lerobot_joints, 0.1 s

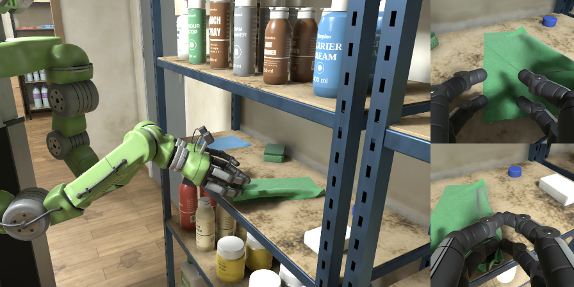R joints -29 -13 80 59 150 72 -102, 645 72 67, 85 30 -42, 34 -94 0, 0, tips 18 -3 147, 18 6 149, -18 3 147, -18 -12 148. L joints -14 -21 56 102 124 91 -96, 593 190 41, 87 26 -41, 29 -96 -1, 35, tips 18 26 146, 18 -26 146, -18 -26 146, -18 26 146. Torso joints 476. Camera 818 -678 452, -28 90 -34, 95 30 0
{"right_j1.pos": -28.9, "right_j2.pos": -13.4, "right_j3.pos": 80.4, "right_j4.pos": 58.8, "right_j5.pos": 150.3, "right_j6.pos": 72.3, "right_j7.pos": -101.7, "right_grip.pos": 0, "right_thumb_x.pos": 18.4, "right_thumb_y.pos": -2.8, "right_thumb_z.pos": 147.3, "right_index_x.pos": 18.4, "right_index_y.pos": 6.1, "right_index_z.pos": 148.6, "right_middle_x.pos": -18.4, "right_middle_y.pos": 2.8, "right_middle_z.pos": 146.9, "right_ring_x.pos": -18.4, "right_ring_y.pos": -11.6, "right_ring_z.pos": 147.6, "left_j1.pos": -14.3, "left_j2.pos": -21.2, "left_j3.pos": 56.2, "left_j4.pos": 101.6, "left_j5.pos": 124.1, "left_j6.pos": 90.5, "left_j7.pos": -95.6, "left_grip.pos": 28, "left_thumb_x.pos": 18.4, "left_thumb_y.pos": 25.7, "left_thumb_z.pos": 146.5, "left_index_x.pos": 18.4, "left_index_y.pos": -25.8, "left_index_z.pos": 146.3, "left_middle_x.pos": -18.4, "left_middle_y.pos": -25.8, "left_middle_z.pos": 146.3, "left_ring_x.pos": -18.4, "left_ring_y.pos": 25.8, "left_ring_z.pos": 146.1, "t1.pos": 475.8}

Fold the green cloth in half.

{"right_j1.pos": -28.9, "right_j2.pos": -13.4, "right_j3.pos": 80.4, "right_j4.pos": 58.8, "right_j5.pos": 150.3, "right_j6.pos": 72.3, "right_j7.pos": -101.7, "right_grip.pos": 0, "right_thumb_x.pos": 18.4, "right_thumb_y.pos": 26.6, "right_thumb_z.pos": 127.6, "right_index_x.pos": 18.4, "right_index_y.pos": -36.8, "right_index_z.pos": 115.7, "right_middle_x.pos": -18.4, "right_middle_y.pos": -35.6, "right_middle_z.pos": 117.9, "right_ring_x.pos": -18.4, "right_ring_y.pos": 29.7, "right_ring_z.pos": 119.7, "left_j1.pos": -14.9, "left_j2.pos": -21.0, "left_j3.pos": 56.2, "left_j4.pos": 101.3, "left_j5.pos": 123.5, "left_j6.pos": 90.7, "left_j7.pos": -95.2, "left_grip.pos": 29, "left_thumb_x.pos": 18.4, "left_thumb_y.pos": 25.9, "left_thumb_z.pos": 146.5, "left_index_x.pos": 18.4, "left_index_y.pos": -26.2, "left_index_z.pos": 146.4, "left_middle_x.pos": -18.4, "left_middle_y.pos": -26.2, "left_middle_z.pos": 146.4, "left_ring_x.pos": -18.4, "left_ring_y.pos": 26.2, "left_ring_z.pos": 146.2, "t1.pos": 475.8}
